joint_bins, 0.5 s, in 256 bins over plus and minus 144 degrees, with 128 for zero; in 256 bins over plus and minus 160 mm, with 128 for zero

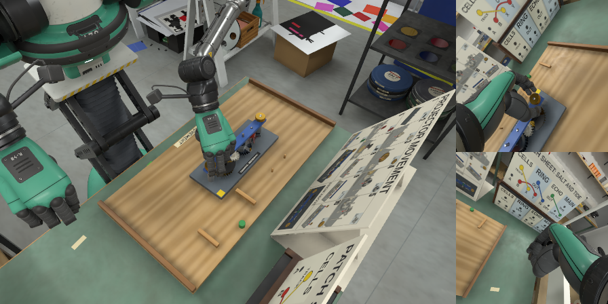R joints 93 66 -67 107 -108 82 -141, 531 -279 263, 0 0 -100, 100 0 0, 0, tips 21 44 80, 17 48 124, 6 44 75, -10 40 66, -22 38 59. L joints 101 33 -103 102 62 -56 58, 533 15 98, -1 0 -100, -92 38 0, 35, tips 15 -22 124, 23 -72 126, 6 -71 125, -10 -40 66, -22 -39 59. Torso joints 275. Base. Camera 875 -282 724, -43 44 -79, 71 70 1

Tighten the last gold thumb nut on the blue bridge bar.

128 128 128 128 128 128 128 0 128 128 128 128 128 128 128 128 128 128 128 128 128 128 128 126 112 130 116 128 96 173 92 128 128 128 128 128 128 128 128 128 128 128 128 128 128 128 129 128 128 128
